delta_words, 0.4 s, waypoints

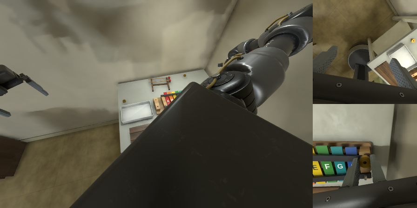R 471 607 553, 0 100 0, 91 0 41, 23. L -473 314 209, 0 100 0, 66 0 75, 110. Base. Head -49 57. Camera 688, 0 84 54, 100 0 0

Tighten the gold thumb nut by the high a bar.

R right 0 cw 49 close 5 L right 0 B500500500 E501500
